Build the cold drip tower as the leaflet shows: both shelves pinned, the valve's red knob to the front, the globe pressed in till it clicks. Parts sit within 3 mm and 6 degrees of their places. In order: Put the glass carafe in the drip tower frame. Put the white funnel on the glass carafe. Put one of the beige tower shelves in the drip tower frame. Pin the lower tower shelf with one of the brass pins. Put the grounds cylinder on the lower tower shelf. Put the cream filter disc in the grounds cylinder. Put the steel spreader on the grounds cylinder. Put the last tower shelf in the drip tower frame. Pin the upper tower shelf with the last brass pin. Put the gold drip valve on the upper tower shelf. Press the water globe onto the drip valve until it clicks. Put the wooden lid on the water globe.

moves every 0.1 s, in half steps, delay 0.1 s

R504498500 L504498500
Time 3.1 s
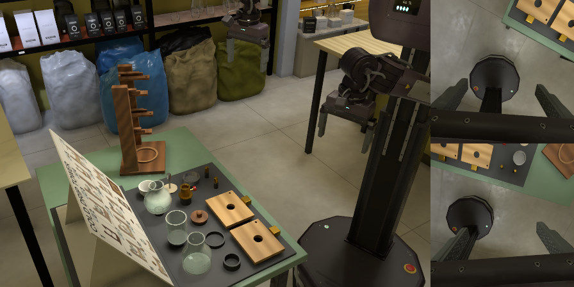C534 R528617528500600500423500564110e551511590 L588644463500600500423500564110e672622474

L508500500
L514502498498500502500
L526504494496500504500
L542504488496500504500
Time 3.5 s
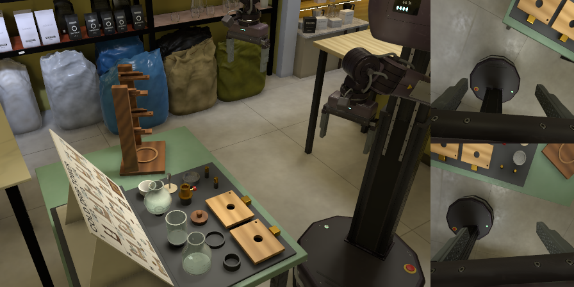C534 R528617528500600500423500564110e551512590 L590644462499600499423500564110e673622473

L558506484494500506500
L572510482492500506500
L582512478492500506500
L586512476492500508500
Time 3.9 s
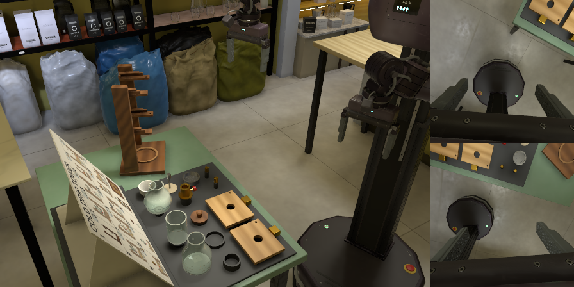C534 R528617528500600500423500564110e551512590 L603646459495600494423500564110e687623472

L586514476490500508500
L584514478490500508500
L582512478490500508500
L580512480490500506500
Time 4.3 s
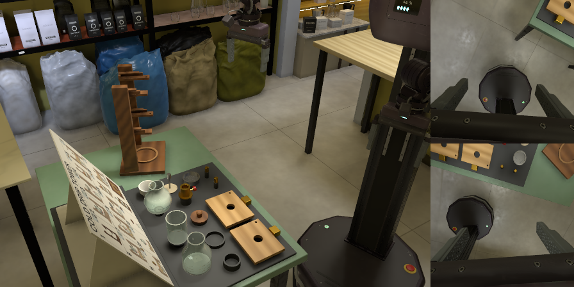C534 R528617528500600500423500564110e550512590 L621649454489599487423500564110e711620472

L578514482490500506500
L578516484490500508500
L578514484492500508500
L576512484492500508500
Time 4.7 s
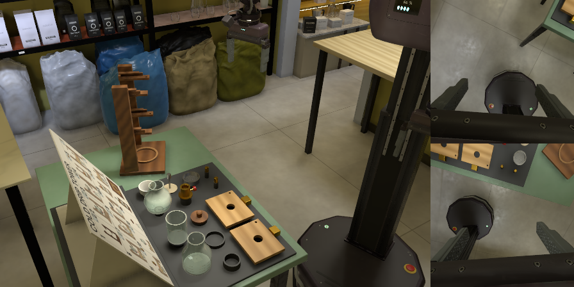C534 R528617528500600500423500564110e550512590 L638652450483597480423500564110e734608473

R502498502 L566510484492498506500
L554510484492500506500
L536508488494500506500e518466570
L526506492e487492600
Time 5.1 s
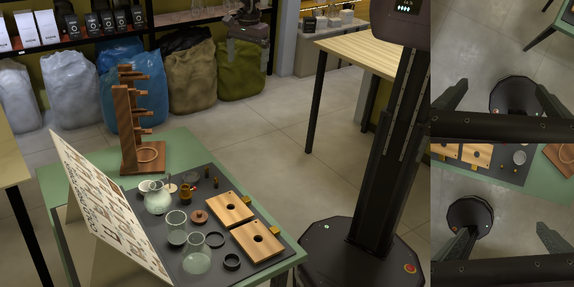C534 R528617528500600500423500564110e550512590 L651655447478594475423499564110e748594484

L520502494498500500500e474504586
L512500498e486504536
L506500498e498502500
Le500500492
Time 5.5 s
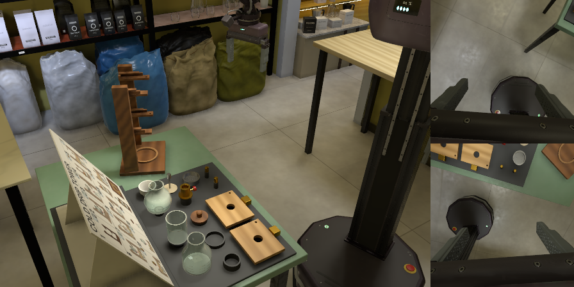C534 R528617529500600500423500564110e550512590 L653655446478594474423500564110e745593501

Le500500494
Le500500494
Le498500494
Le498500496
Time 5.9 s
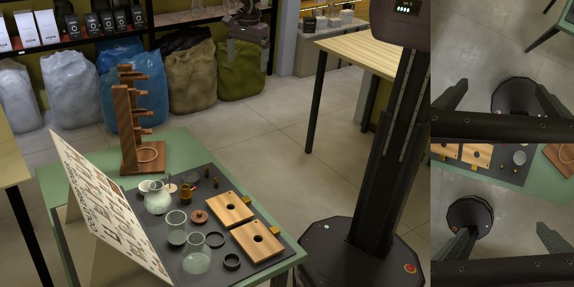C534 R528617528500600500423500564110e551512590 L654655445478594474423500564110e745593500

Le498500498
B501499500
B509496500
B522490500
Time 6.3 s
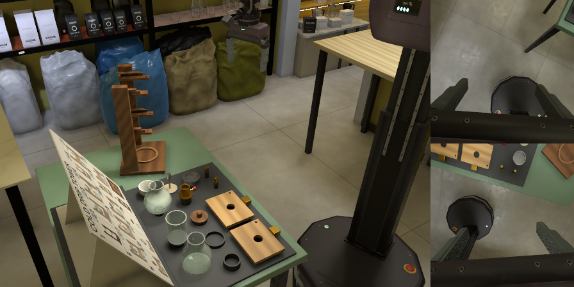C534 R528617528500600500423500564110e550512590 L653655445478594474423500564110e745593500

B534484501
B542480501
B544479501
B539481501
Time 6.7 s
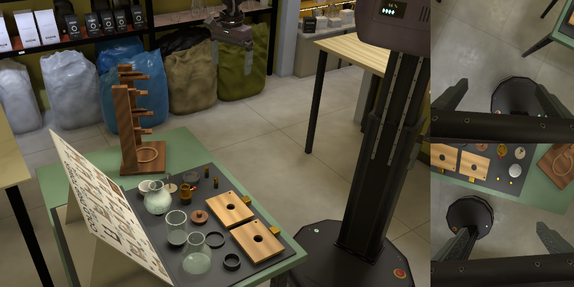C534 R513617521500600500423500564110e537512583 L638655438478594474423500564110e732593494

B528486501
B513493500
hold
hold
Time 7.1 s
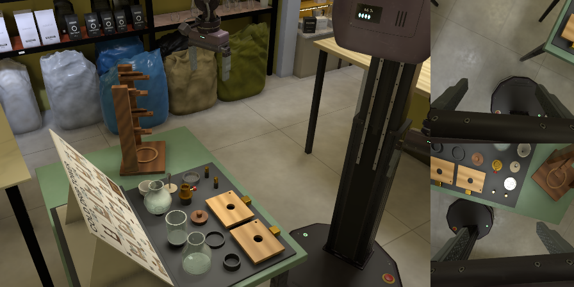C534 R502617516501600500423500563110e525511578 L627655434478594474423500564110e720592489

hold
hold
hold
hold
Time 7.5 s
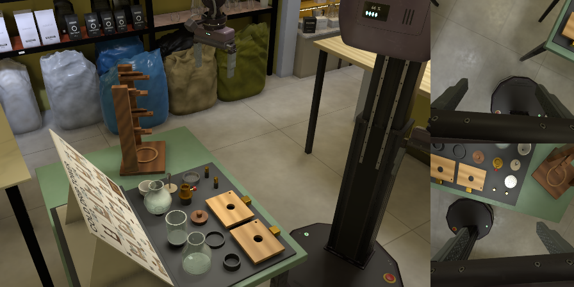C534 R503617516500600500423500564110e525512578 L629655434478594474423500564110e720593489

hold
hold
hold
hold
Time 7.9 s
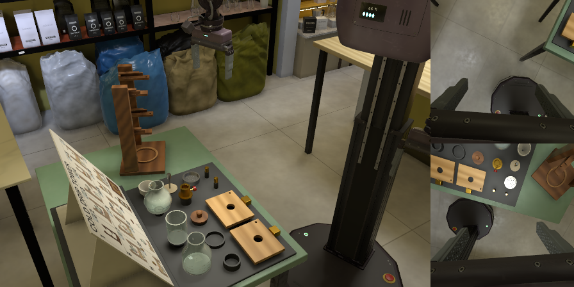C534 R502617516500600500423500564110e525512578 L628655434478594474423500564110e720593489

R500500498
R498504490496498500500
R496508482492496498500
R494512472486496498500
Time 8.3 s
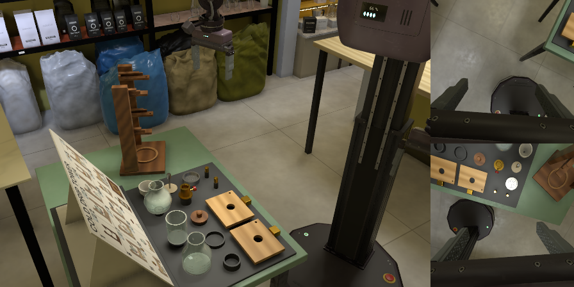C534 R502618515501600498422502563110e524512578 L628655434478594474423500564110e719593490

R494518460480494500500
R490522448476492500500
R486524438472492500500
R482526430468492502500
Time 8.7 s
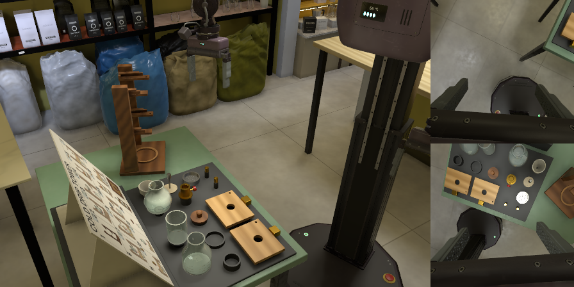C534 R500622505502598483419512558110e522519579 L628655434478594474423500564110e719593490

R478528422464492504500e482568512
R474530418462492504500
R472530414460494508500
R470532414458498510500
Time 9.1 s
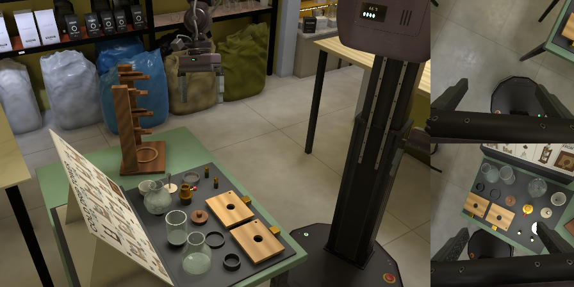C534 R494629487502590457416525548110e517533581 L628655434478594474423500564110e719593490

R468534414458500514500
R466538416460504516500
R466540418464508518500e498602488
R468546424468510518500 L502500500
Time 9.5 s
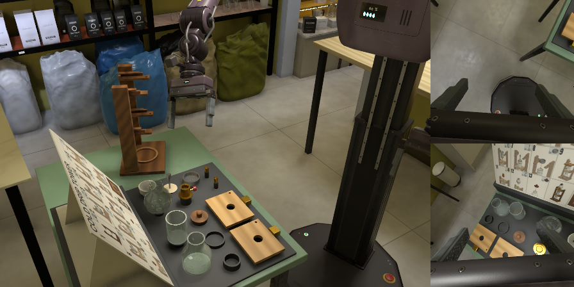C534 R486638469494573432413530540110e515553581 L628655434478594474423500564110e719593490

R472546428470512520500
R478554436474516522500
R484554442480520522500
R492558448486522520500e526590458
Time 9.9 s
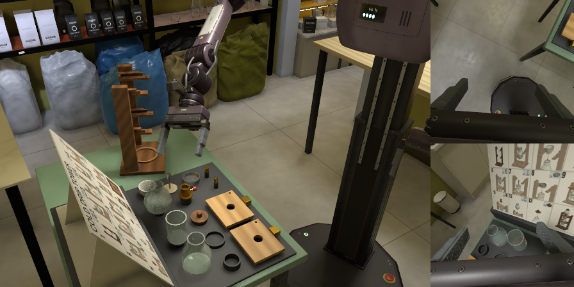C534 R480649453477556420413525543110e517576576 L628655434478594474423500564110e719593489

R498558452490522518500
R506556456494522518500
R516558462498522516500
R522556466500522514500
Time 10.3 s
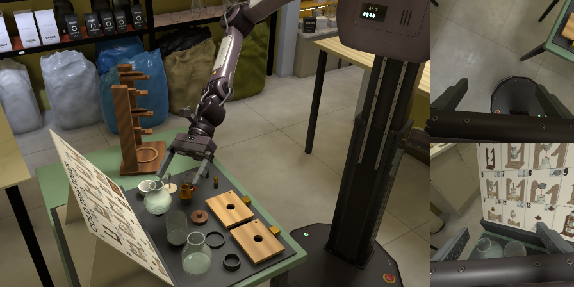C534 R480662443458547422418517555110e523595566 L628655434478594474423500564110e719593489

R530552470504522510500
R536546474508520508500
R540542476508516508500
R542538478508514506500e546540452
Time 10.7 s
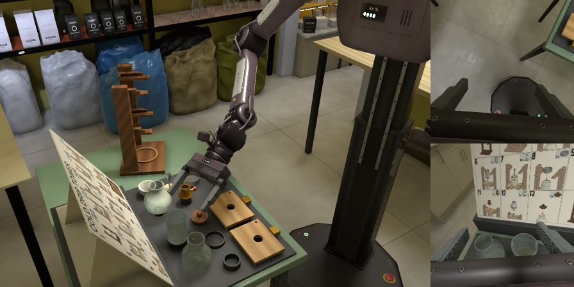C534 R486674437443546432427509567110e533608555 L628655434478594474423499564110e719593489

R542532482508512504500
R540526486508510502500
R536520488508510502500
R532516490506508502500
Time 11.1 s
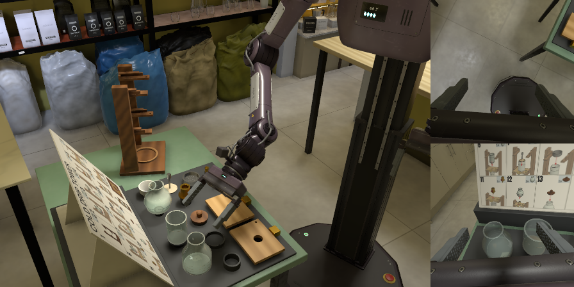C534 R495681433436548440432503574110e541615546 L628655433478594474423499564110e719593489

R526512492504504500500
R518508496504502500500
R510504500
hold
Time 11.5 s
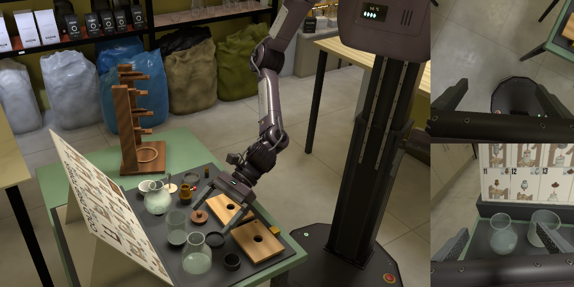C534 R500683431434550443435500576110e545618541 L628655433478594474423499564110e719593489

hold
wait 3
R500496502
hold
hold
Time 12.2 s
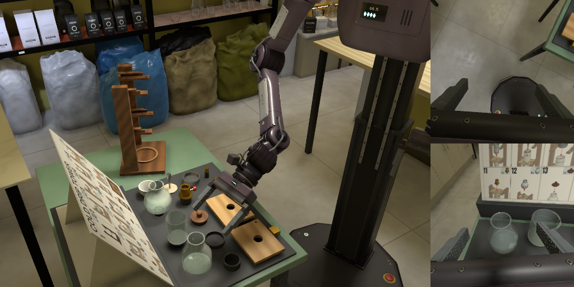C534 R500683431434550443435500576110e545618541 L628655433478594474423499564110e719593489

R502500502500502500497
R500502500
R498504496500500500493
R494508494
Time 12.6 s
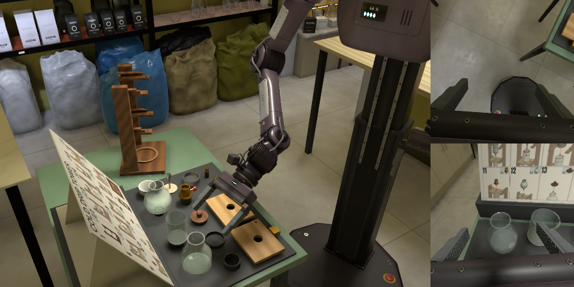C534 R499684431434550444435500576109e546618540 L628655433478594474423499564110e719593489

R492512492500500500493
R490518488
R490520484500500500493
R488522484
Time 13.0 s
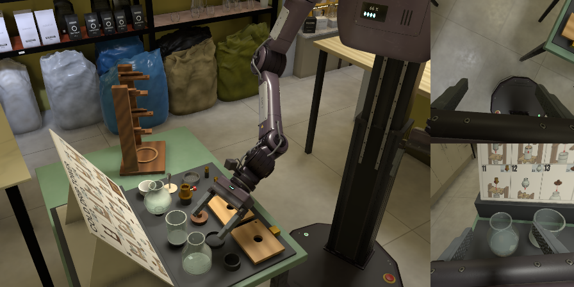C534 R497687429434550444435500576090e547618535 L628655433478594474423499564110e719593489

R488520484500500500493
R486520486
R484516486500500500493
R484516488
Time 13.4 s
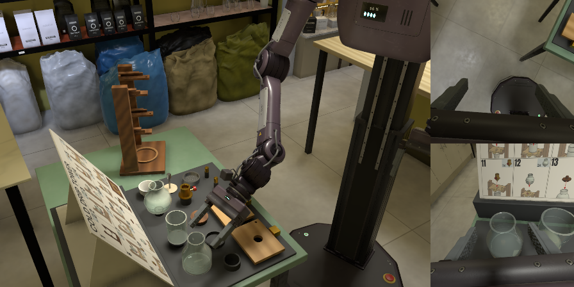C534 R495692425434550444435500576082e548618529 L628655433478594474423499564110e719593489

R482514488500500500493
R488510490
R490506492500500500496
R494504496
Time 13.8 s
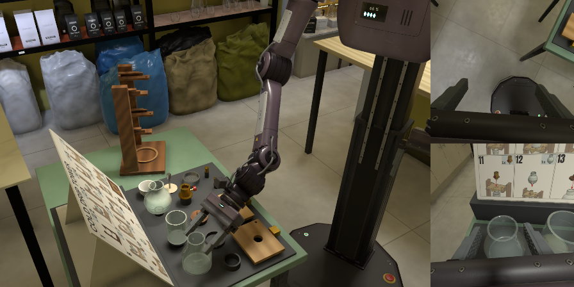C534 R491695422434550444435500576068e548617523 L628655433478594474423499564110e719593489

R496500498
hold
hold
R500498502500500500493
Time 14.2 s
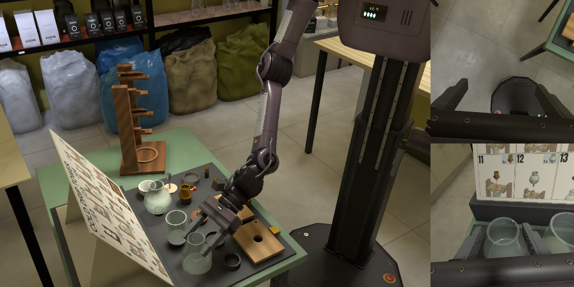C534 R490696421434550444435500576064e549617521 L628655433478594474423499564110e719593489

hold
R500498502500500500493
hold
R502498502500500500493
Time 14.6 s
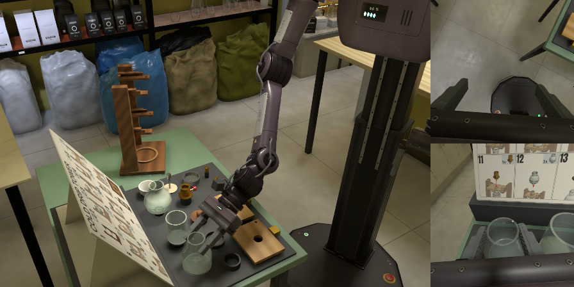C534 R490696421434550444435500576050e549617521 L628655433478594474423499564110e719593489

hold
R500500502498500500493
hold
R502500502500500500500
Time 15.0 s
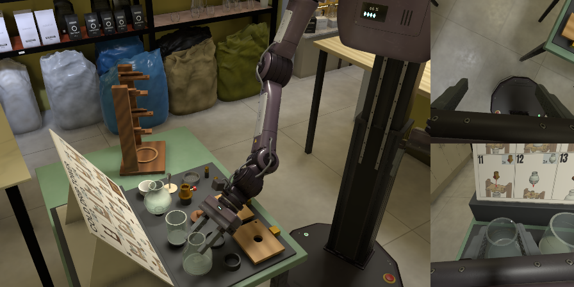C534 R490696421434550444435500576045e549617521 L628655433478594474423499564110e719593489

R502500502500500500504
hold
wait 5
R500498502
R502494502
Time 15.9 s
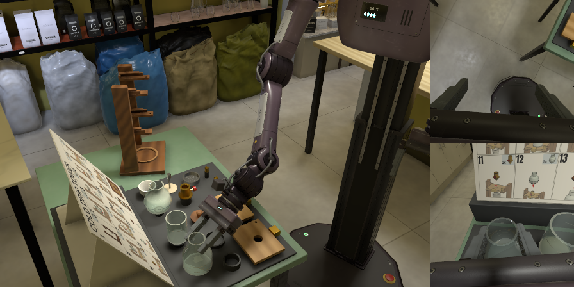C534 R490696421434550444435500576045e549617521 L628655433478594474423499564110e719593489

R502488504
R502482506500500500500
R504478510
R508474516
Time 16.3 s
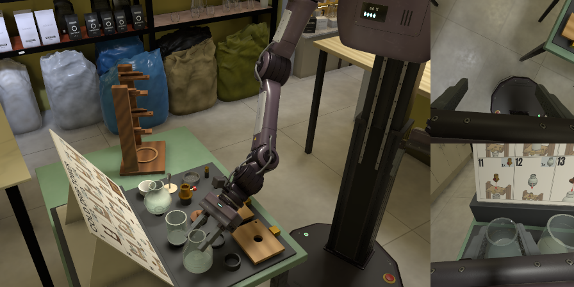C534 R490693422434550444435500576045e548617523 L628655433478594474423499564110e719593489

R514470526500502500500
R520468536500504500500
R526468546498504500500
R530466554498504502500
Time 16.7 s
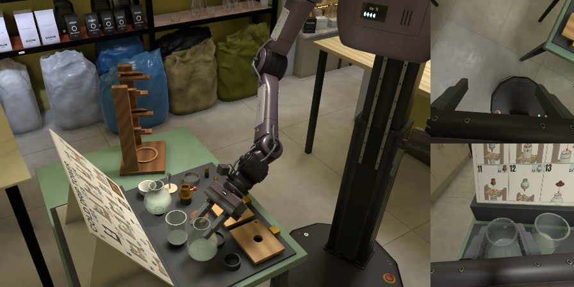C534 R494687428433551446437500578045e547618533 L628655433478594474423499564110e719593489

R532468564500506502500
R532470574500508500500
R524478580498508500500e496488566
R514484582498510500500
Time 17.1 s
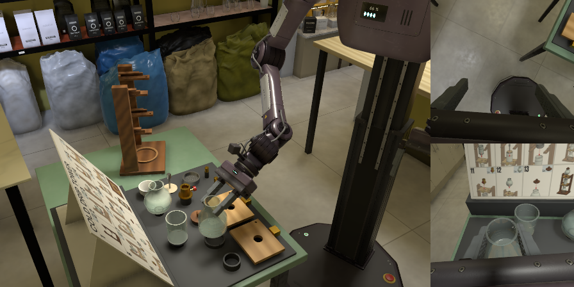C534 R501681443431551449440500580045e547617548 L628655433478594474423499564110e719593489

R508488584500512500500
R504488586500512502500
R496490592500512502500
R488494596500514502500
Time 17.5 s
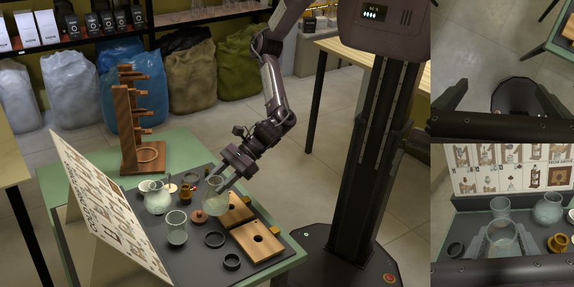C534 R502678462427551454447500585045e547614562 L628655434478594474423499564110e719593489

R483498598500516500500e492470550
R477500598500516500500
R475500598500516502500
R475500598500516502500
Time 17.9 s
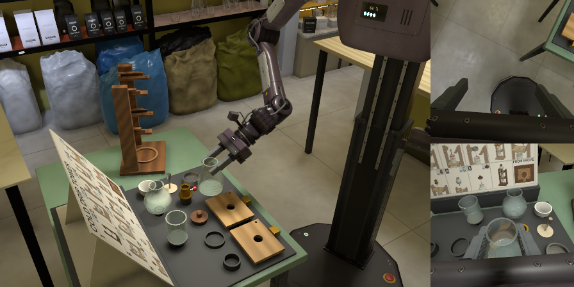C534 R497678483422551463457500590045e545607573 L628655434478594474423499564110e719593489

R475500596500516500500
R474502592500514500500
R470504590500514502500e484464530
R466504588500514502500
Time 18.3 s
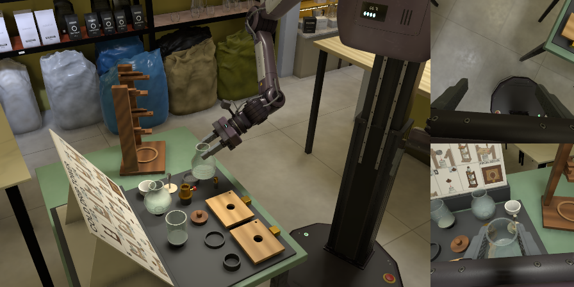C534 R491679504418550472467500595045e544599583 L628655434478594474423499564110e719593489

R464510584500514500500
R460514580500512500500
R456514576500512500500
R454514574500512500500
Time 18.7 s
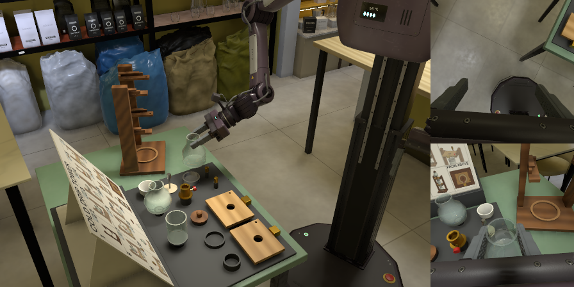C534 R482682522416550480477501597045e541593588 L628655434478594474423500564110e719593489

R454516574502512500500
R456516572502512500500
R458514564500510500500e490488502
R456510556500508500500
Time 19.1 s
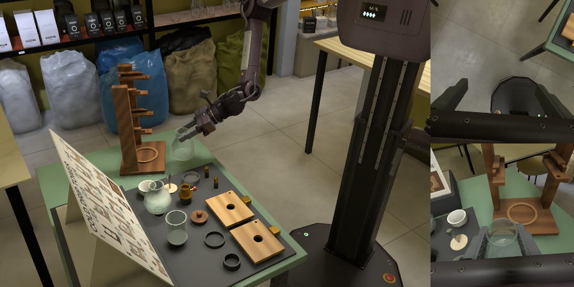C534 R471685538414550487486500599045e540589590 L628655434478594474423500564110e719593489

R456508542500506500500
R458506530500506500500
R458502518
R460502510
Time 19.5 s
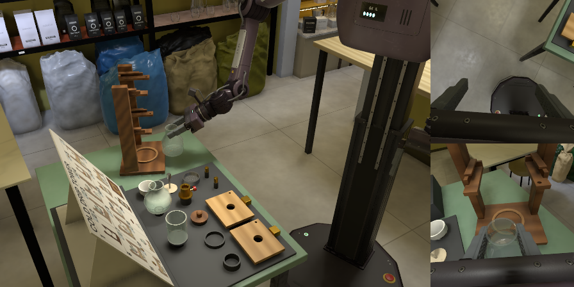C534 R461688547414550491490500600045e538588589 L628655434478594474423500564110e719593489

R462500502
R464498498
R464496496
R464496496
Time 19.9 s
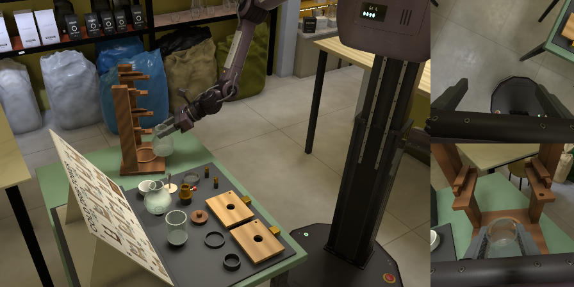C534 R452688547414550491490500600045e537589587 L628655434478594474423500564110e719593490

R468496496
R472496496
R478496498
R484496498
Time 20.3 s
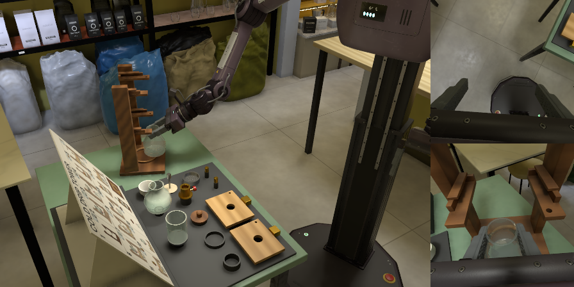C534 R444688546414550491490500600045e536591585 L628655434478594474423500564110e719593490

R492496498
R496496500
hold
hold
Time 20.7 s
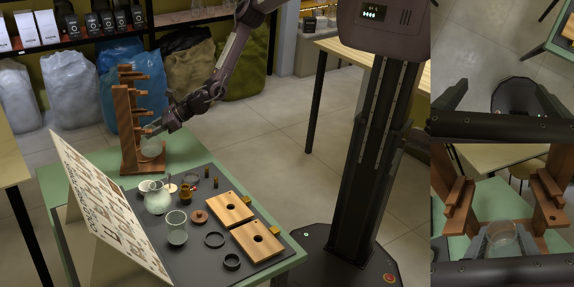C534 R442688546414550491490500600045e535592584 L628655434478594474423500564110e719593490

R502496500
hold
hold
hold
R504496500
R504496498
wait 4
R500498502
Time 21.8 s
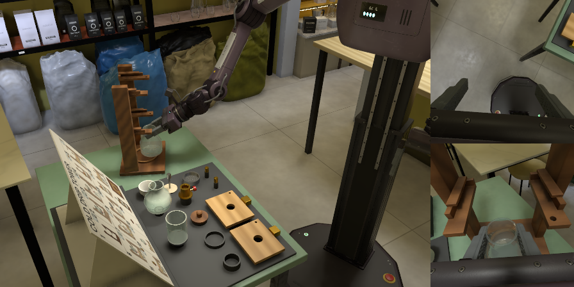C534 R442688546414550491490500600045e535592584 L628655434478594474423500564110e719593490

R498498502
R494500502
R492500502
R494500502
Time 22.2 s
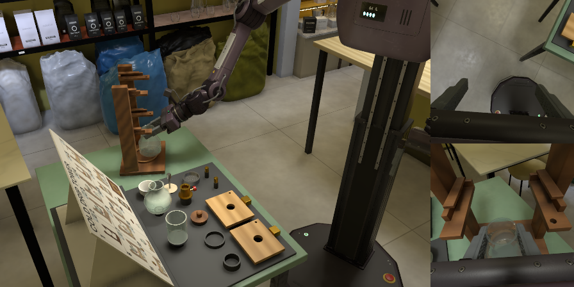C534 R441688546414550491490500600045e535592583 L628655434478594474423500564110e719593490

R494500502
R494500500
R492500500
R492500502502502502500
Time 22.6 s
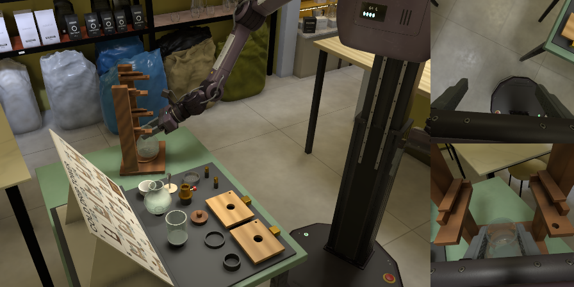C534 R439689546414550491490500600045e535593582 L628655434478594474423500564110e719593490

R492500502
R492500502500500500500
R494500504
R496502502
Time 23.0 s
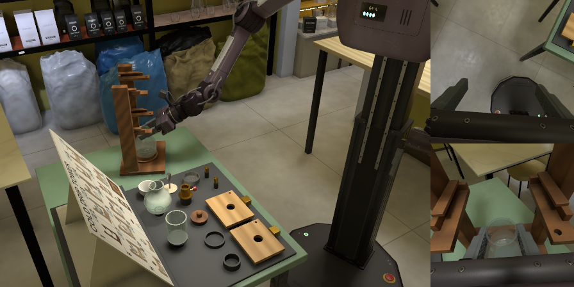C534 R436689547414550492491500600045e534595580 L628655434478594474423500564110e719593490

R498502502
R500502500
R502502500
R502504500
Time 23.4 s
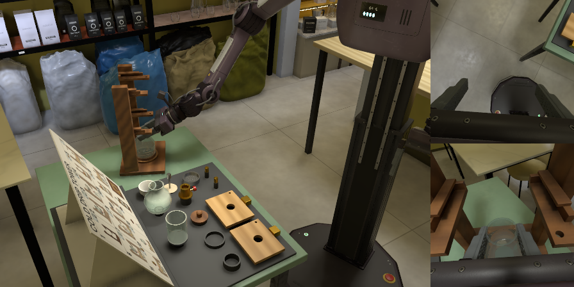C534 R436691547414550492491500600045e534596579 L628655434478594474423500564110e719593490

R502504502
R502504502
R502502500
R502502500
